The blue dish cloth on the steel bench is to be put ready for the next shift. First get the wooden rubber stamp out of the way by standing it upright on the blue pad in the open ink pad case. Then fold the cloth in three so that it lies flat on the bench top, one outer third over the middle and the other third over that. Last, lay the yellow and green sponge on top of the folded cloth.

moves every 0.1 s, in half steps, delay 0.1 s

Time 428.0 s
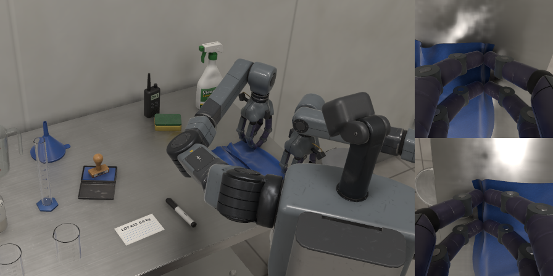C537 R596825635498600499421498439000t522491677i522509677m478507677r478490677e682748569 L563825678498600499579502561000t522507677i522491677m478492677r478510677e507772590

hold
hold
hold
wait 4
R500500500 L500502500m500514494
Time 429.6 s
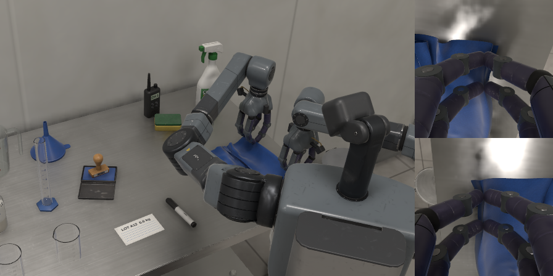C537 R593817633498600499421498439000t522491677i522509677m478507677r478490677e682746569 L560817676498600499579502561000t522505676i522494676m478492677r478510677e504770590

hold
hold
hold
hold
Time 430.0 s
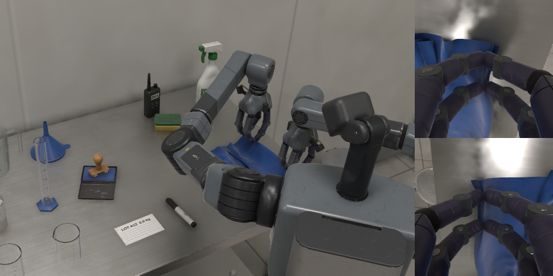C537 R593816633498600499421498439000t522491677i522509677m478507677r478490677e682745570 L560817676498600498579502561000t522505676i522494676m478492677r478510677e503770590

R500500497
hold
R500500500 L500500500
hold
hold
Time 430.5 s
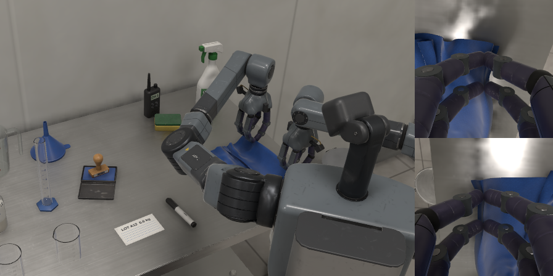C537 R593816633498600499421498439000t522491677i522509677m478507677r478490677e682745570 L560817676498600498579503561000t522505676i522494676m478492677r478510677e503770590

hold
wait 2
R506510503 L506508503
R510520507 L510518507
R513526510 L513522510
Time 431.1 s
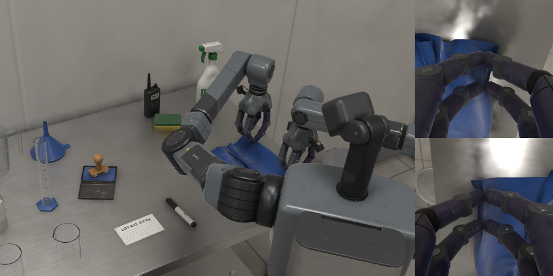C537 R594818633498600499421498439000t522491677i522509677m478507677r478490677e682746569 L561818676498600498579503561000t522505676i522494676m478492677r478510677e505770590

R514526508 L513522510
R510524504e500502500 L511518506500500500500
R506518503 L506514503
R501508501 L501508501
